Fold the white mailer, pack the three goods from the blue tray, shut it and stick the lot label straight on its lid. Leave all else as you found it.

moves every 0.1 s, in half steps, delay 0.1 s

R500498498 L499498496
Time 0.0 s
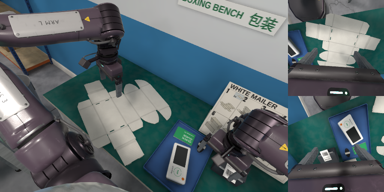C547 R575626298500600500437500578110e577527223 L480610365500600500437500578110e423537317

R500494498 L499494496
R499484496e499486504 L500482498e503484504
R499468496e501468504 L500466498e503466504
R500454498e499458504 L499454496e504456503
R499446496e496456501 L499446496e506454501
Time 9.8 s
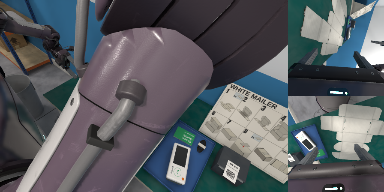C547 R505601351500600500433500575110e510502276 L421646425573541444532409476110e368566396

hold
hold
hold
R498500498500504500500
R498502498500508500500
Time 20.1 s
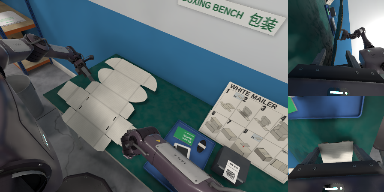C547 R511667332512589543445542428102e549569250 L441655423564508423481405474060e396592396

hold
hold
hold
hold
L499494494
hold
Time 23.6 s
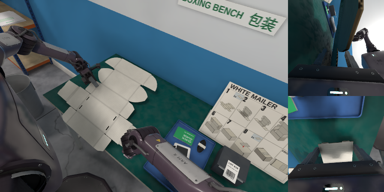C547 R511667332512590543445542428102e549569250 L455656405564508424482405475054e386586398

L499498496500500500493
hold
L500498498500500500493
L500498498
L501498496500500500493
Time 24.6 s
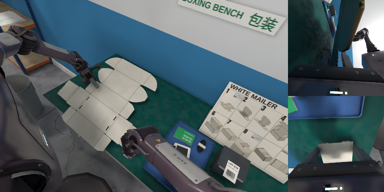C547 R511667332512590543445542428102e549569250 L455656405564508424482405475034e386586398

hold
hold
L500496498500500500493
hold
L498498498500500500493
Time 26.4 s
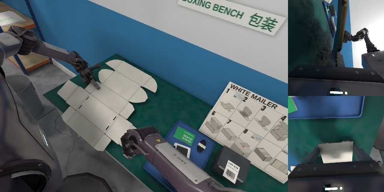C547 R511666332512589543445542428102e549569250 L455656405564508424482405475002e386586398

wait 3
R500506500497500504500 L500498498511500491500
R502510502493500507500 L500500498522500483500
R502512502491500507500 L500500498527500479500
R500510502491502507500e499496524 L500502498529500478500
R500510500489502509500 L499502496529500478500
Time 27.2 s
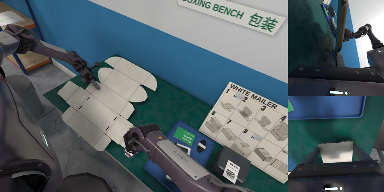C547 R512669333508592539444537426102e548569252 L455657405565512425473412462002e383584398

R502508500489500509500 L499502496529500478500
R502510498489500509500 L499502494529500478500
R500512498489502509500 L497504492529500478500
R500512498489500509500 L497506492529500478500
R502510500489500509500 L495506491529500478500
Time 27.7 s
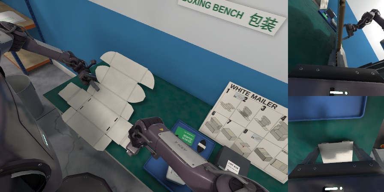C547 R512672333502595530441526423102e548569257 L455658404568518429457432441002e377582397

R500510500488500511500 L493506491529500478500
R500510500488502511500 L493508489529500478500
R500510498489502509500 L494510487529500478500
R502510498489502509500 L491508489527500477500
R502512500491502509500 L492510487527502477500
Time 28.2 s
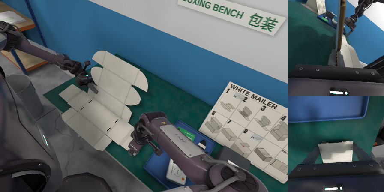C547 R513675334494598520440513421102e547570262 L453661402572523435446460426002e372580395

R502512500489502509500 L492512485529500478500
R500512498489502509500 L490512485529500478500
R500510498491502507500 L490512487525502479500
L493506489516502488500
R500504498498504502500
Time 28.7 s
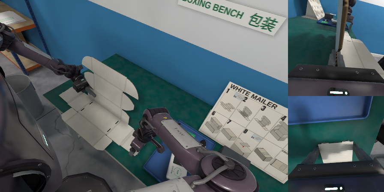C547 R513678334487599511440501420102e545572267 L451665399577524441441492420002e368580394

hold
hold
R500502498500502500514
hold
hold
L500498498
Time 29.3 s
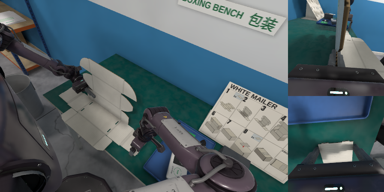C547 R513678335486599510440500420102e545572267 L451665399577525441440494420002e368580393

hold
hold
R499496496 L501500496502500500500
R499460496
R498424498e510454487
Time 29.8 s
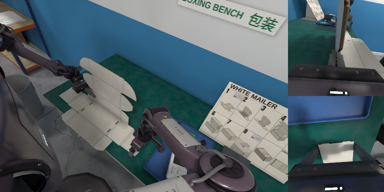C547 R513678334486599510440500420110e545572267 L451665399577524441440494420002e368580393

R501440496 L498496498
L498498498
hold
hold
hold
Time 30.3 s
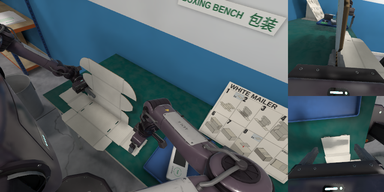C547 R513667334487599510439500420110e546565265 L451665399577524441440494420002e368580393

R498498498
hold
R498498498
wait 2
R457488492510498501460
R413478486518496500460
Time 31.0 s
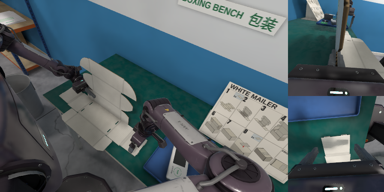C547 R512667334487598511439501420110e546565265 L451665399577524441440494420002e368580393

R397478482522496501460
R397482486524496501460
R399488488524496501460e498520502
R396492490524496501460
R396500494526496502460
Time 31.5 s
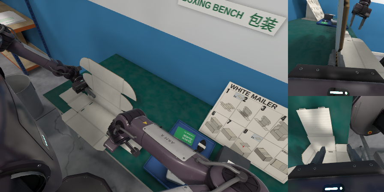C547 R484662331485594531443517420057e547570262 L451665399577524441440494420002e368581393

R395508500526496502460
R396516506526496502465e475556535
R400526511528496502500e469556538
R409534514526498500500e464556542
R421540516522498499500e457548551
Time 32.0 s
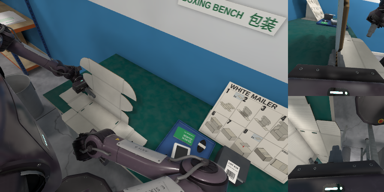C547 R455667333482583553445536425000e541584270 L451665399577524441440494420002e368580393

R444548515514498500500
R468554514
R486552514
R494542515
R502518516
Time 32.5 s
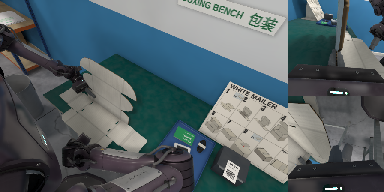C547 R444680337482579559446542427000e530594280 L451665399577524441440494420002e368580393

R510496515
R513480512e510486499
R509470507
R508458513493500505500
R514450518486500512500
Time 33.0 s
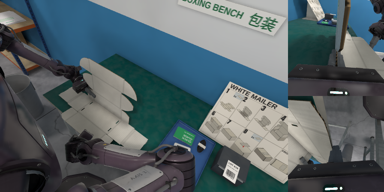C547 R446677341481579558446541427000e531593280 L451665400578525442441495419002e368580393

R521450525484500514500e516482488
R528454532484502512500e512474504
R533460543489504509500
R537470551491504507500
R545478555
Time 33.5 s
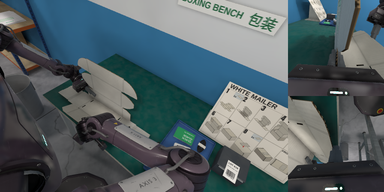C547 R451666346471585545443523421000e535589277 L451665402579525444443499418003e367580393

R548486551500504502500 L499500476492508503504
R543500542 L500498484496506501500
R541514542e496492514
R539530540
R533538537
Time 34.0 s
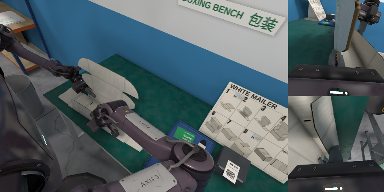C547 R462665359470585544442521421000e536585279 L451665400579524443442495418003e367580393

R521526521
R510512503
hold
hold
hold
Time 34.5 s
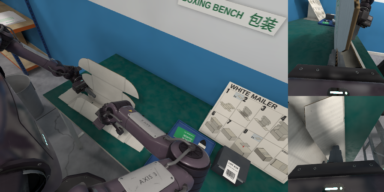C547 R465669364471584545441521422000e535586280 L451665399578524443442495418003e367580393

hold
R481482465
R459462430
R462472410
R480496407502498498500e520500454
R513520417515496494500e529502423
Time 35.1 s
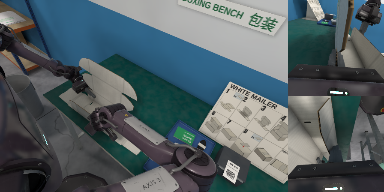C547 R459664351471585545441521422000e538586275 L451665399577524441441494420003e367580393

R546532431530496488500e531506391
R565538438538496485500e525506378
R570536445538496485500e510512382
R549524466526498489500e499514421
R518508486
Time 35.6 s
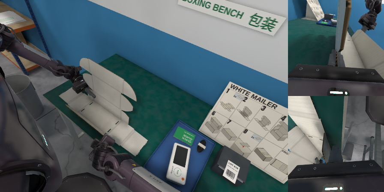C547 R471672333477573564447546429000e544587247 L451665399577524441441494420002e368580393

hold
hold
R500500498
hold
R501500496
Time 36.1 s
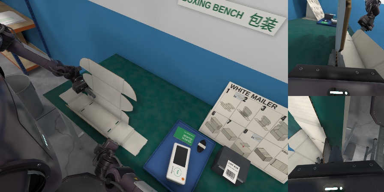C547 R473673332478571567448550430000e544588243 L451665399577524441441494420002e368580393

R501500496 L500498498
hold
R500500498
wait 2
R516506518
R533512541
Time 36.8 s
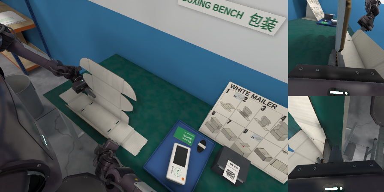C547 R474673332478571567448550430000e544588243 L451665399577524441441494420002e368580393

R534506549497496510500
R525498552491494519500
R515498554480494530500e505478555
R499496554469496538500e498482572
R481496552464498544500e490494575
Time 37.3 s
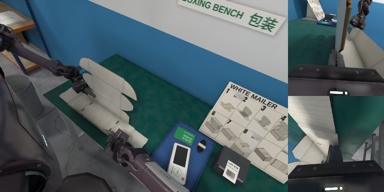C547 R480675345466572560445537425000e544585252 L451665399578524442441495419002e367580393

R464494546466498544500
R451492532478498529500
R447492519492500513500
R460494509
R480496501500500502500
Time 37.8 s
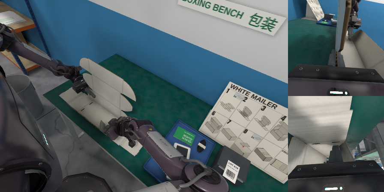C547 R472674356444571542441501420000e540587267 L451665399577524441440494420002e368580393

R507500495
R530502490
R561496482
R576490476e520472470
R553490483
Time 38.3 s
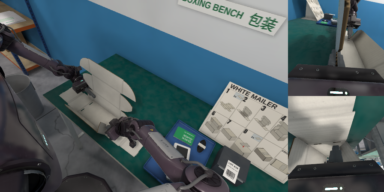C547 R476673355443571542440500420000e542586265 L451665399577524441440494420002e368580393

hold
R500498498
hold
hold
hold
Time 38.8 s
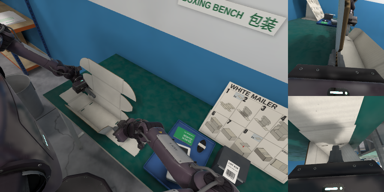C547 R482672353443571542440500420000e543583262 L451665399577524441440494420002e368580393

R528472486511498510540
R553448479524492513540
R549454484543472494540
R527470496561452470540
R516478504566446458540
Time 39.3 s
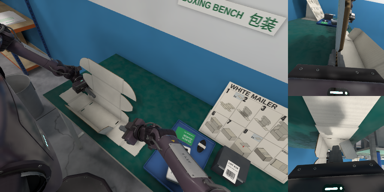C547 R491664350437561549454521414000e546580253 L451665399577524441440495420002e367580393

R515482506567448455536e505472509
R515484506569448453500e505472511
R516484504569448453500e503480508
R516488502569450451500e503482508
R516490504569452451500e501490508
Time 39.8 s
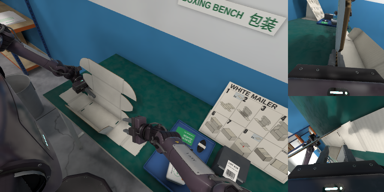C547 R495660352436555554517579441044e548573254 L451665399577524441441494420002e368580393

R514496504569452449500e499502504
R515498506570454447500e498512500
R516502504570454447500e497518496
R518504504570456447500e496518499
R516508504568458445500e496520499
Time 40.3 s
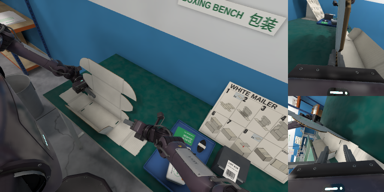C547 R500659354436548560568572515044e548573254 L451665399577524441441494420002e368580393

R515510506568460443500e495520505
R519512509568460445500e494518511
R520516515561464450500e491524519
R529524538539478469500e484532540
R534528561515494490500
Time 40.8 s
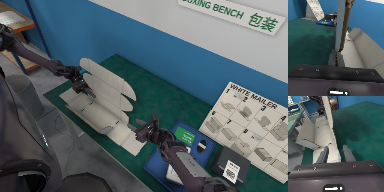C547 R505664358436542564573508568044e546578256 L451665399577524441441494420002e368580393

R505522567508500503500
R472512555511502510500
R457500516509502509500
R454496482505502505500
R453494475507502507500
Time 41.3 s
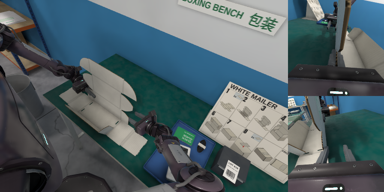C547 R502667370434534567572505569044e540589266 L451665399577524441441494420002e368580393

R448496483511500510500
R445498501513496512500
R443498517511490512500
R448498527507480509500
R458498531505472507500
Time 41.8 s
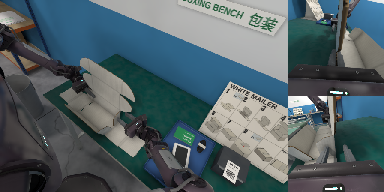C547 R490667369429523567570505572044e537595265 L451665399577524441440494420002e368580394

R473498519502480502500
R489498507500494500500
hold
hold
hold
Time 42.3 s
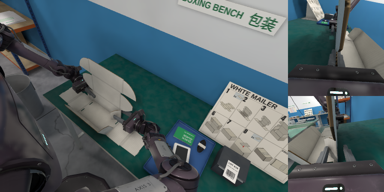C547 R484667373420519557559505580044e532597274 L451665399577524441441494420002e368580393

hold
R500498500
R500496502
hold
hold
hold
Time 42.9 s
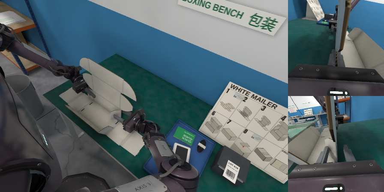C547 R484667374420519557559505580044e532597274 L451665399577524441441494420002e368580393

R500498498500500500493
hold
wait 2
R499498496502500500493
hold
R500500498500500500493
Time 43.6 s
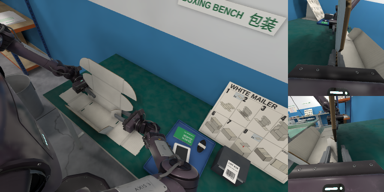C547 R484667374420519557559505581030e532597274 L451665399577524441441494420002e368580393

hold
R500498498500502500493
hold
R500498498500500500494
hold
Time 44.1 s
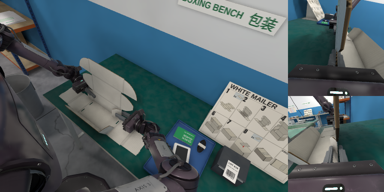C547 R484667374421519558560505580011e532598274 L451665399577524441441494420002e368580393

R500498498500500500496
hold
R500498498500500500497
hold
hold
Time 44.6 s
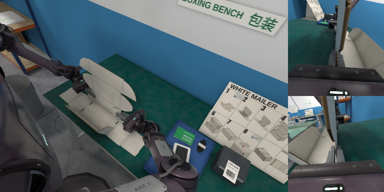C547 R484667374420519557558506581005e532598274 L451665399577524441440495420002e368580393

R500498498502502498504
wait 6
L498498498500500500540
L498498498500500500540
R500500498500504500500 L500498498502500500540
L500498498502500500540
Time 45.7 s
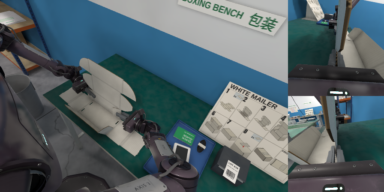C547 R484667374420519556558505581005e532597274 L451665399577524441440495420002e368580393

L498498498500500500540
R500498498
L501498496
hold
L480500511503500504500
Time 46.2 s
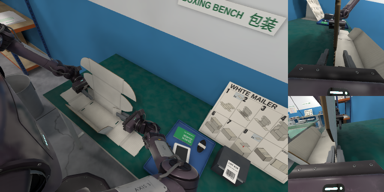C547 R484667374420519557559506580005e532598274 L451665399577524441441495420043e368580393

L444504539510500513500
L427506561514498518500
L434504570514492518500
L469504562509484511500
L520504549502474502500
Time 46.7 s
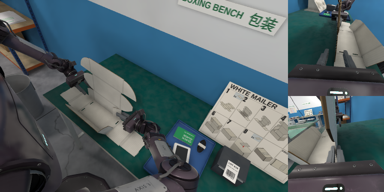C547 R484667374420519557559506580005e532598274 L438667411575538446443495418043e365574394

R498500498500498498500 L540502516497478494500
R498500498500492498500 L532498474495492489500
R496498497500488500500 L522494444493504489500
R490496501502486500500 L517494432494514487500
R484496500502486498500 L521496432492520485500
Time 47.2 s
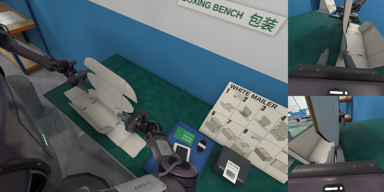C547 R486667373419519555557506582005e531598275 L442667413582534454453495412044e364578392

L531496438488524482500
L541496449490518485500
L544496460495502491500
L534496470
L516496484498496498500
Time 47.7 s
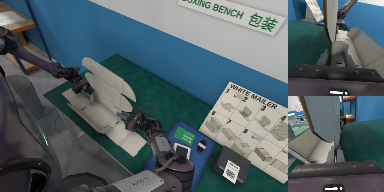C547 R484667374416519551552505585005e530597278 L448667400577520440439495421044e368584392

hold
hold
hold
L500498498502500500493
hold
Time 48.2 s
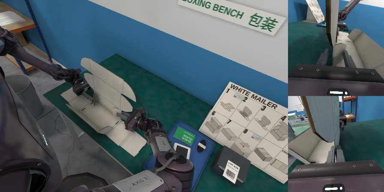C547 R484667374416519550552505585005e530597278 L452667397579519441441495419044e368584392

hold
hold
L500498498500500500493
hold
L501498496500500500493
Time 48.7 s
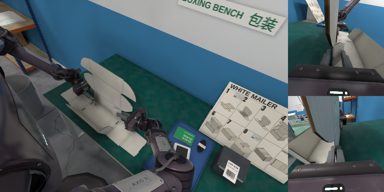C547 R484667374416519550552505585005e530597278 L452667397579519441441495419030e368584392

hold
L500498498500500500493
hold
L500498498500500500494
hold
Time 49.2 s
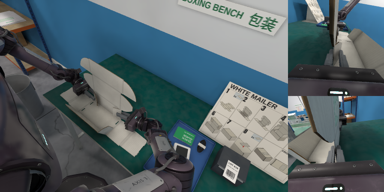C547 R484667374416519550552505585005e530597278 L452667397579519441441495419016e368584392

L501498496500500500496
hold
L501498496500498500497
hold
hold
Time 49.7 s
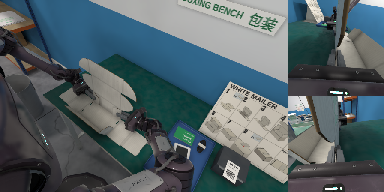C547 R484667374415519550551505586005e530597278 L451667397578519441441495420006e368584392

L502498498500500500504
hold
L500498498
hold
hold
hold
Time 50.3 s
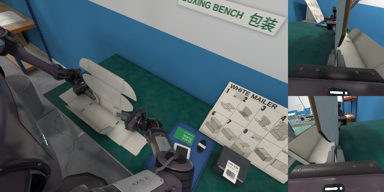C547 R484667374415520550552505586005e530597278 L452667397578519441440495420005e369585392

R498498498502500500540
R498498498502500500540
R498498498502500500540
R498498498500500500539 L500498498502498500500
R500496498500500500500
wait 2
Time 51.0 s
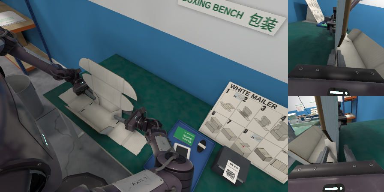C547 R484667374415519550551505586050e530597278 L451667397579519441441495419005e368584392

hold
R512498487499504496500
R533496468493508491500
R547494452490510487500
R550490444490510485500
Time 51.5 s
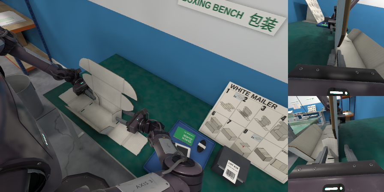C547 R489667370419525552555506583050e534594275 L452667397579519441441495420005e368584392

R543484433488508484500
R534476424486506484500
R526468427480514485500e536434424 L507498507
R520464444471534490500e527452407 L521498523
R512464457464550495500e516462409 L528498532
